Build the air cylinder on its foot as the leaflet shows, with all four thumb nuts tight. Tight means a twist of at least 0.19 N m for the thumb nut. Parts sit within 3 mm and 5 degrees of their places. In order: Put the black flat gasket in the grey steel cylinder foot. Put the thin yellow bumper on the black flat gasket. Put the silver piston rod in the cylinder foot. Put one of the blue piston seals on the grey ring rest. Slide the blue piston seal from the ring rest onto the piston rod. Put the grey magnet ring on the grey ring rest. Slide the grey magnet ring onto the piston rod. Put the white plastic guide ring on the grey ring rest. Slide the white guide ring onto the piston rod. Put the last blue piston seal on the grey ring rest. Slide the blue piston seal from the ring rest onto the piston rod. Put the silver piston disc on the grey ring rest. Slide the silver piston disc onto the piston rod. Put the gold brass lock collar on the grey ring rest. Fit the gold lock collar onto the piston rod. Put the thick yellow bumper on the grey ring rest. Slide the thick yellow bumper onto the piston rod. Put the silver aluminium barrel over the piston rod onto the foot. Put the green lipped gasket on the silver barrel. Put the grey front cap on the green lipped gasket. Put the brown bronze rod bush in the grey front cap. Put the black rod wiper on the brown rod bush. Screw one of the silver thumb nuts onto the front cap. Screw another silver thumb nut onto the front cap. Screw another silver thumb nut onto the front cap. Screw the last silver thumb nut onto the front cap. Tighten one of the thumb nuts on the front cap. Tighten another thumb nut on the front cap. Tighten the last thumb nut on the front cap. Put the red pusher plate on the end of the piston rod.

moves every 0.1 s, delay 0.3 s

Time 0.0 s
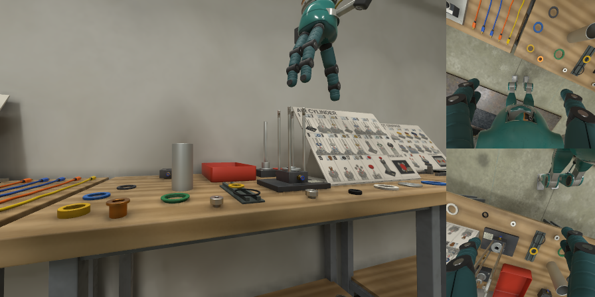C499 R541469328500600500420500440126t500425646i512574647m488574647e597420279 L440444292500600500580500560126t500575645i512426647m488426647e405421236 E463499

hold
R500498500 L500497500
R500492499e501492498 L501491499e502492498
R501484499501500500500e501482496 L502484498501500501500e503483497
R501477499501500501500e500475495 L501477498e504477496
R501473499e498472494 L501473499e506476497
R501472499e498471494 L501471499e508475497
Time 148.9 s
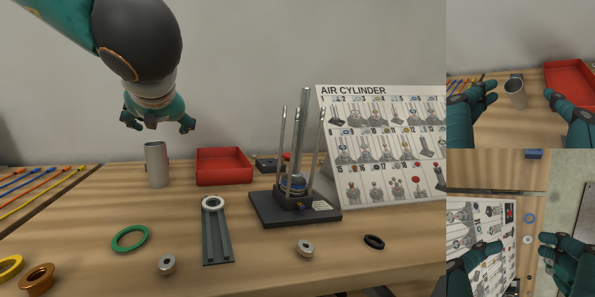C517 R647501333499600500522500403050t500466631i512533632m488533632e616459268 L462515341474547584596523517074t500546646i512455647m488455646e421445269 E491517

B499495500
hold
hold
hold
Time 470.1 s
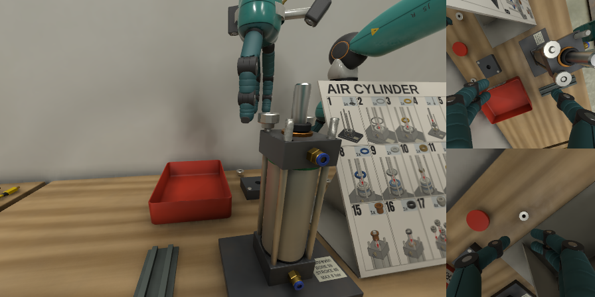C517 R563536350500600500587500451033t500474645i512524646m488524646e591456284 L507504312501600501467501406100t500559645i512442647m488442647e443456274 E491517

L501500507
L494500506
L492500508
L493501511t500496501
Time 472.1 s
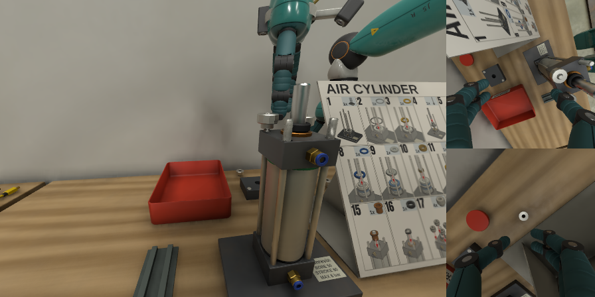C517 R563536350500600500587500451033t500474645i512524646m488524646e591456284 L518503317501600500467500406100t500559645i512442647m488442647e460456272 E491517

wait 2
L485501505
L471502506500500501500
L470502492
L479501474
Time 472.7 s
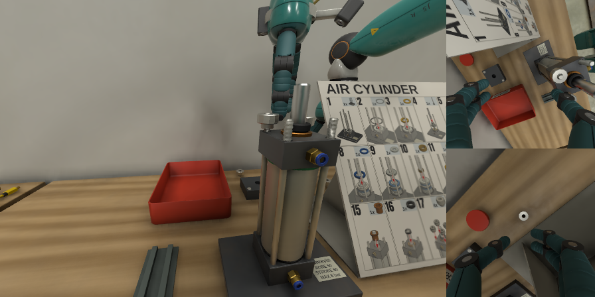C517 R563536350500600500587500451033t500474645i512524646m488524646e591456284 L516504318500600500467500406100t500559645i512442647m488442647e457456272 E491517

L497499468
L514499473
L518500489
L511500503
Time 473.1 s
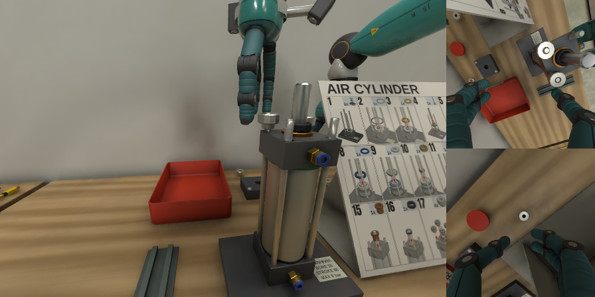C517 R563536350500600500587500451033t500474645i512524646m488524646e591456284 L508504310500600501467501406100t500559645i512442647m488442647e443456274 E491517

L500500509
L493500508
L492500509
L494501511t500497501
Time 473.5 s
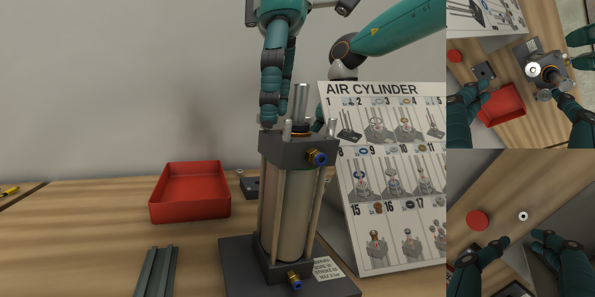C517 R563536350500600500587500451033t500474645i512524646m488524646e591456284 L512504308500600500467500406102t500561645i512442647m488442647e447456274 E491517

L498502513t500496501
L503502513t500494501
L508501510
L512500507t500493501
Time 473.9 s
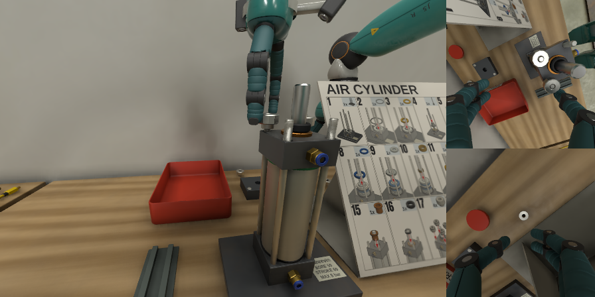C517 R563536350500600500587500451033t500474645i512524646m488524646e591456284 L509504313500600500466500406103t500562645i512442647m488442647e447456274 E491517

L516500503
L519501499
L520501493
L515501492t500502500
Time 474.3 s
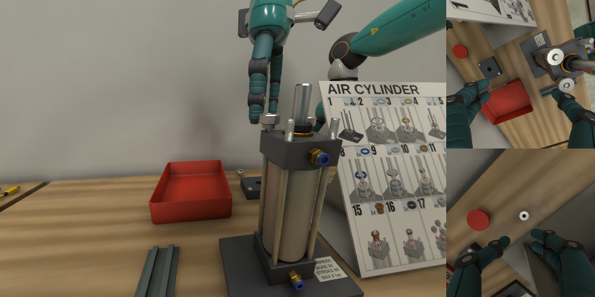C517 R563536350500600500587500451033t500474645i512524646m488524646e591456284 L512504317499600500466499406098t500557646i512442647m488442647e453456273 E491517

L510500499t500504500
L503499508t500505499
L489499512t500504499
L475499510
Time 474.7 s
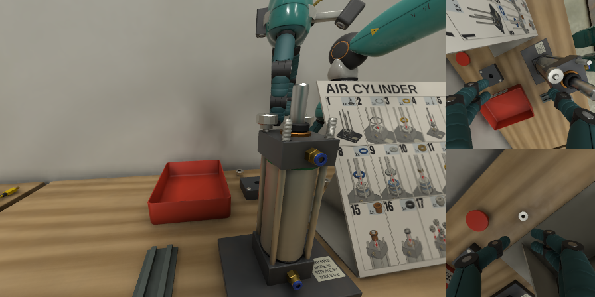C517 R563536350500600500587500451033t500474645i512524646m488524646e591456284 L518505315500600500466500406096t500555646i512442647m488442647e458456272 E491517

L470499493
L477499474
L497499468
L515499472
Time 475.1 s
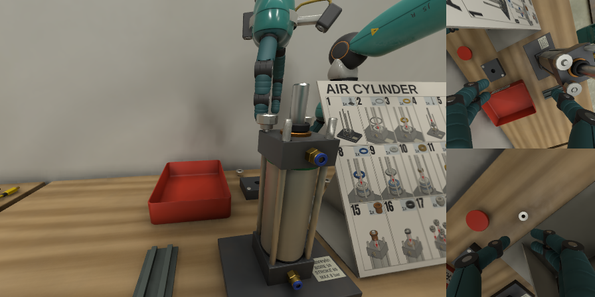C517 R563536350500600500587500451033t500474645i512524646m488524646e591456284 L510504317500600500467500406100t500559645i512442647m488442647e450456273 E491517

L518500487
L510501502
L499502508
L493501508
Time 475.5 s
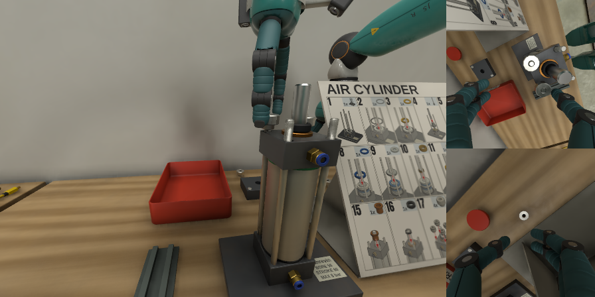C517 R563536350500600500587500451033t500474645i512524646m488524646e591456284 L512504307500600500466500406100t500559645i512442647m488442647e446455274 E491517

L491500510
L493500512t500497501
L497500514t500495501
L502500514t500494501
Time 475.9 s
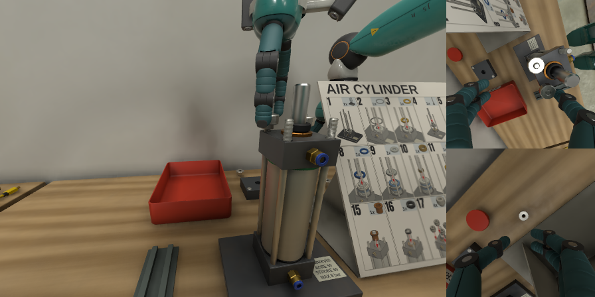C517 R563536350500600500587500451033t500474645i512524646m488524646e591456284 L511504310500600500467500406104t500563645i512442647m488442647e447456274 E491517

L507500512t500493502
L511500509t500492502
L515500504
L517500499t500496500
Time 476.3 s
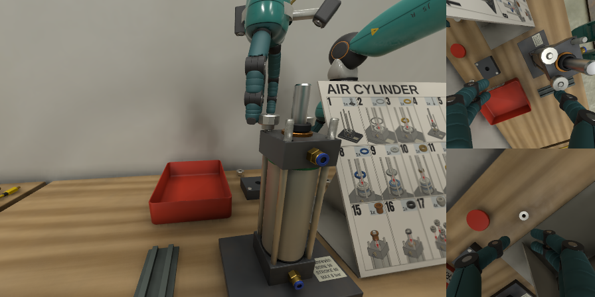C517 R563536350500600500587500451033t500474645i512524646m488524646e591456284 L510504315499600500466499406102t500561645i512442647m488442647e450456274 E491517

L516500495
L513500494t500502499
L509500500t500504499
L503500507
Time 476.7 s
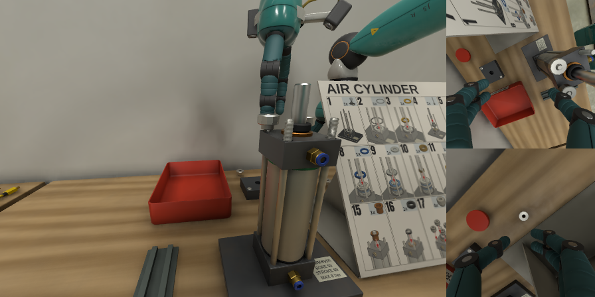C517 R563536350500600500587500451033t500474645i512524646m488524646e591456284 L516504316499600500466500406095t500554646i512442647m488442647e456456273 E491517

L488499511t500503500
L474499509t500502500
L470500493
L477501475
